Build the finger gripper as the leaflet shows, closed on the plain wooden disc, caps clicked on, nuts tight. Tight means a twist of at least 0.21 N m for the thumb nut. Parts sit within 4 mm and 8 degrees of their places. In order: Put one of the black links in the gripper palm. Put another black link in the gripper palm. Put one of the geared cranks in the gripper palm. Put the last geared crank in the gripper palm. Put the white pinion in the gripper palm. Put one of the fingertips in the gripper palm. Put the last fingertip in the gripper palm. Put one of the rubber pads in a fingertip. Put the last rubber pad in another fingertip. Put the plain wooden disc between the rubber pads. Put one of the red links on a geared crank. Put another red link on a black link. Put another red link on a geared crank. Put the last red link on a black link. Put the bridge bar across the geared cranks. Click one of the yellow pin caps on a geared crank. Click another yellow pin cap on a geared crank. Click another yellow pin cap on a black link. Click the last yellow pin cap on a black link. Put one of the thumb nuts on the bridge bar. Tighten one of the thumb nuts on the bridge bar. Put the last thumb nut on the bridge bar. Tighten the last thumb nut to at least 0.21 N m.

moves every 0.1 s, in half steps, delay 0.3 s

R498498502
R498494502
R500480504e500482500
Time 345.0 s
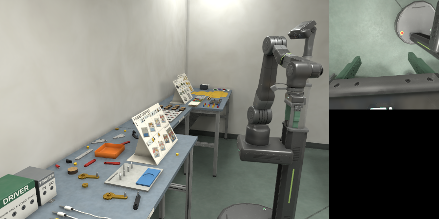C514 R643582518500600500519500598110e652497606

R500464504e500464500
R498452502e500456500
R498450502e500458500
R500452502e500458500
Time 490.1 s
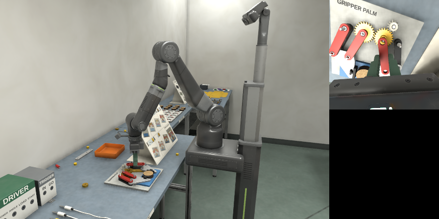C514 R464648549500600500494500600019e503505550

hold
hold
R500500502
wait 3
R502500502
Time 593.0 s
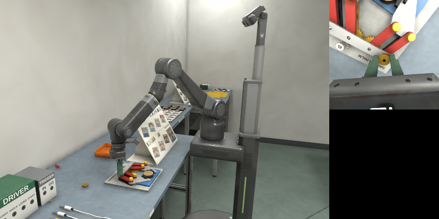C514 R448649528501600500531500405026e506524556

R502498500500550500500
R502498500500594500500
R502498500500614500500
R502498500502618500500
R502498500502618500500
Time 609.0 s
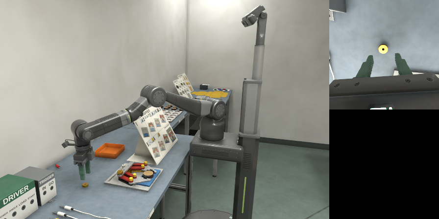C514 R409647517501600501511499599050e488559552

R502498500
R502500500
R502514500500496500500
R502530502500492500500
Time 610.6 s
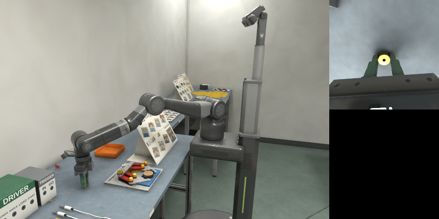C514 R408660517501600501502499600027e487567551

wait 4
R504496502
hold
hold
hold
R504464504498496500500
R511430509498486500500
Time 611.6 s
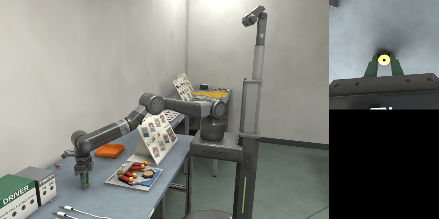C514 R408660517501600501502499600027e487567551

R528420524500458502500
R547436536500430500500
R554456544500418500500
R554478546500416500500
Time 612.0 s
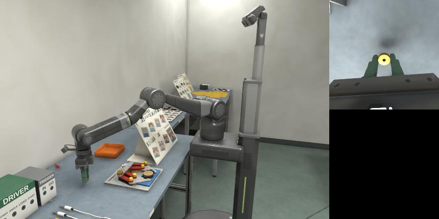C514 R409653517501600500497500600027e488560552

R554490546500414500500
R556494545500414500500
R556496545500414500500
R556498545500414500500
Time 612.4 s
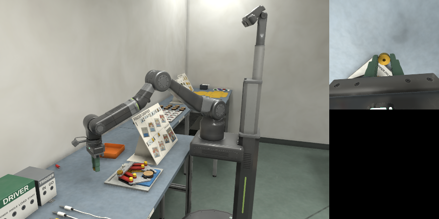C514 R421644527500600500436500577027e494539557

R554496546502414500500
R554496546502414500500
R556498543500414498500
R556498545500414498500
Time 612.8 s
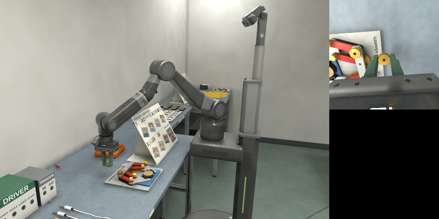C514 R431643536500600499404500530027e499527562

R554498546500414500500
R554498546500414500500
R554500544500416500500
R552502542500420500500
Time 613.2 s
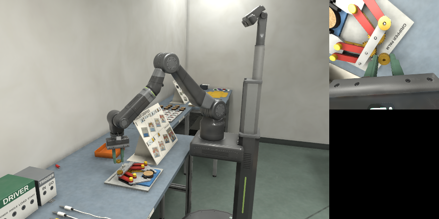C514 R444643547501600500410501457027e504518566

R541508535500436500500
R530510523500456500500
R517506513500478498500
hold
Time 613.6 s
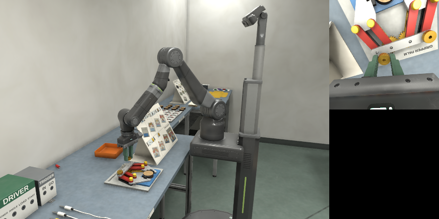C514 R455644556500600500451501413027e509512570

R502500502500500500500
hold
hold
R500502502
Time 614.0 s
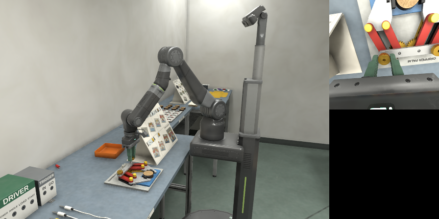C514 R458645558501600500464501407027e509511571

R498508502
R498514502
R500514500500504500500
R502508500500526500500
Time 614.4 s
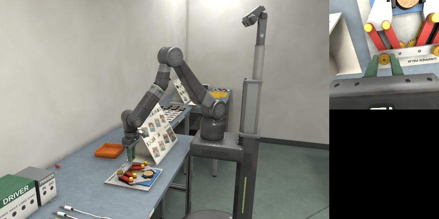C514 R458646558501600500464501407027e509511571

R502504502500546502510
R502504502500534500509
R502504502500514500500
hold
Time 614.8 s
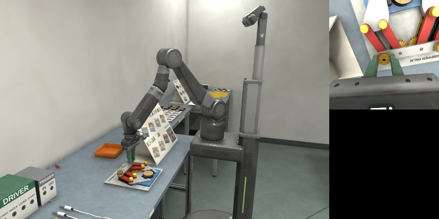C514 R458648558501600500452501412027e507513570

R502504502500500500500
hold
hold
hold
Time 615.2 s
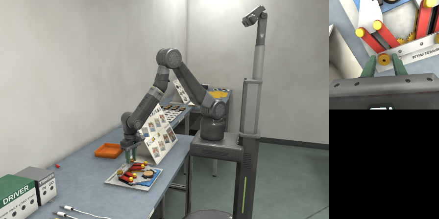C514 R458649558501600500443501418037e507513570

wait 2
R502472500500500500504
R500450498500504500500
R497458484500524500500
R491478471500548500500
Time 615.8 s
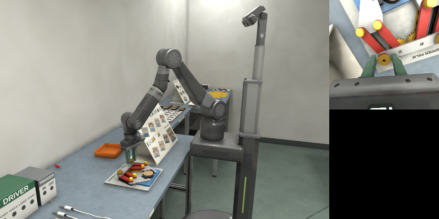C514 R458649558501600500443501418036e507513570

R487490463500566500500
R489494463500578500500
R491496469500584500500
R494496478500586500500
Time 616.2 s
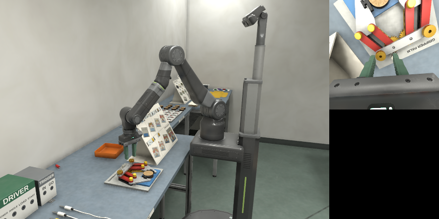C514 R456641555501600500429501430040e511510571

R499498490500586500500
R502498500500586502500
R505498512502586502500
R510500523500584500500
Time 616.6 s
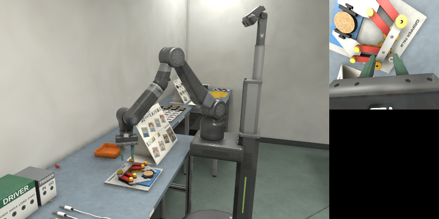C514 R454640548501600500401501485040e511511568

R513502535500584500500
R516502541500584500500
R515502537500574500500
R513502529500558500500
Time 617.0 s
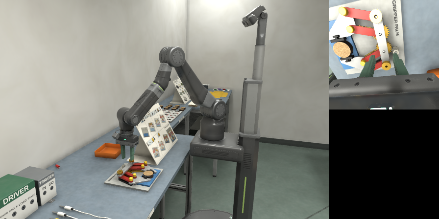C514 R455641550500600500412500548040e511511569

R508514519500534500500
R503526508500512500500
R502532502
R502530500500500500460
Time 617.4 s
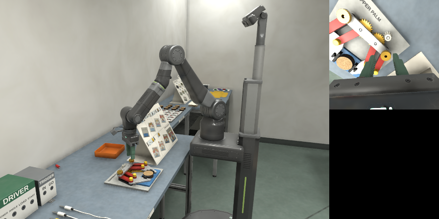C514 R457641557501600500451500587040e511509572

R502518500
hold
hold
hold
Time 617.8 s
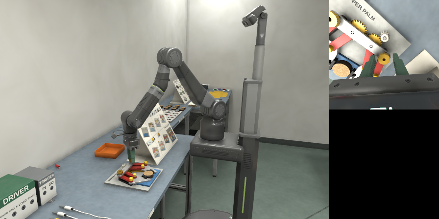C514 R458648558501600500456500590040e508513570

hold
R504498502500508500500
R504498502500546500500
R504498502500588500500
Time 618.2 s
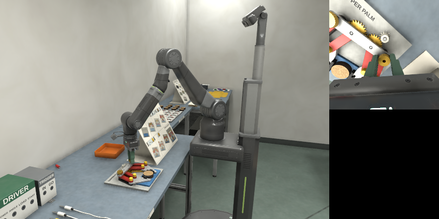C514 R458649558501600500456500590027e507513570

R504498502502610500500
R504498502502614500500
R504498500502612500500
R504498500500612500500
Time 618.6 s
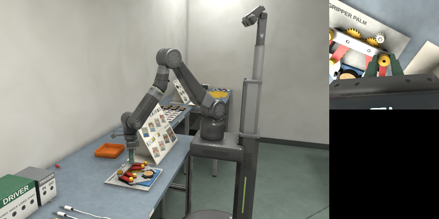C514 R457649558501600500488500599027e507513570

R502498500500614500500
R502498500502614500500
R502498500502614500500
R502498498500612500500
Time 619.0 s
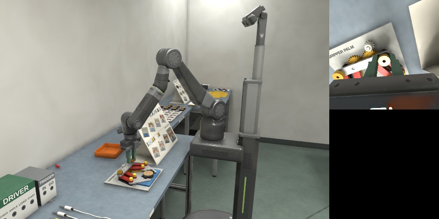C514 R458649558501600500567500574027e507513570

R502498498500612500500
R502498498500610500500
R500498498500594500500
R500498498500572502510
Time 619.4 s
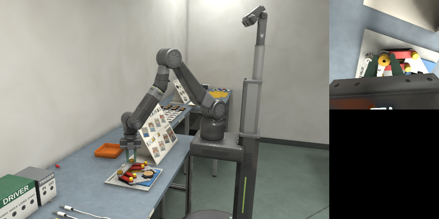C514 R458649559501600500600499498027e507513570

R500498498500540502509
hold
hold
hold
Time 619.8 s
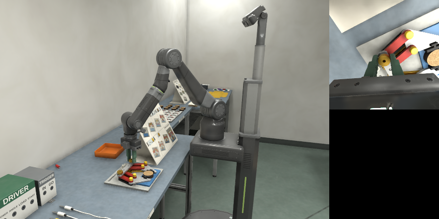C514 R458649559501600500575500434027e507513570

hold
hold
hold
R502498502500454500500
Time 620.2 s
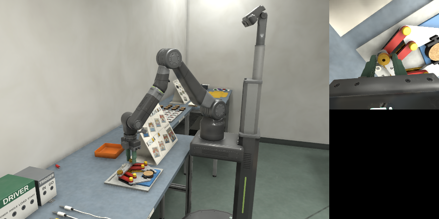C514 R458649558501600500571500430036e507513570

R502498502500408500500
R502498502498394500500
R502498502498392500500
R502498502500390500500
R502498500500390500500
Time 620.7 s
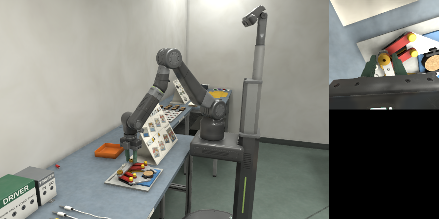C514 R458649558500600500586500449036e508513570

R502498500500392500500
R502498502500392500500
R502498502500390498500
R500498502498390498500
